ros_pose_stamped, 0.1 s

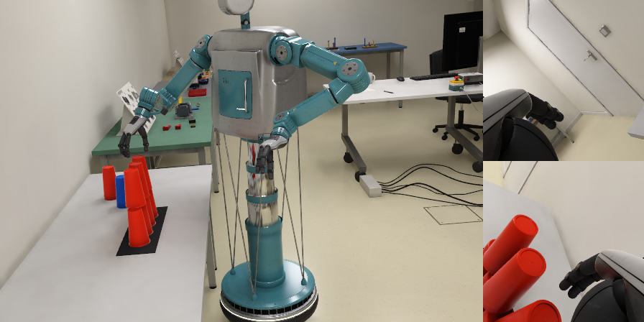R 513 -158 297, 0 0 -100, 100 5 0, 73, tips 15 3 125, 21 91 126, 4 91 126. L 401 435 293, 45 21 -87, -78 -37 -50, 96, tips 15 12 123, 21 -106 124, 4 -106 125. Base. Camera 1474 1516 826, -64 -71 -30, -72 69 -7
right_pose: {position: {x: 0.5126, y: -0.1580, z: 0.2969}, orientation: {x: 0.690, y: 0.724, z: 0.001, w: 0.002}}
right_gripper: {position: 0.0727}
right_thumb: {thumb_x: 0.0147, thumb_y: 0.0029, thumb_z: 0.1246}
right_index: {index_x: 0.0209, index_y: 0.0907, index_z: 0.1258}
right_middle: {middle_x: 0.0037, middle_y: 0.0905, middle_z: 0.1256}
left_pose: {position: {x: 0.4006, y: 0.4347, z: 0.2928}, orientation: {x: -0.814, y: 0.519, z: -0.139, w: 0.219}}
left_gripper: {position: 0.0960}
left_thumb: {thumb_x: 0.0152, thumb_y: 0.0120, thumb_z: 0.1231}
left_index: {index_x: 0.0212, index_y: -0.1056, index_z: 0.1242}
left_middle: {middle_x: 0.0041, middle_y: -0.1062, middle_z: 0.1253}
base: {forward: 0.0000, left: 0.0000, turn_left: 0.000}

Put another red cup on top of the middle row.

right_pose: {position: {x: 0.5108, y: -0.1781, z: 0.3216}, orientation: {x: 0.701, y: 0.713, z: -0.001, w: 0.001}}
right_gripper: {position: 0.0728}
right_thumb: {thumb_x: 0.0148, thumb_y: 0.0026, thumb_z: 0.1246}
right_index: {index_x: 0.0209, index_y: 0.0904, index_z: 0.1258}
right_middle: {middle_x: 0.0038, middle_y: 0.0901, middle_z: 0.1256}
base: {forward: 0.0000, left: 0.0001, turn_left: 0.000}
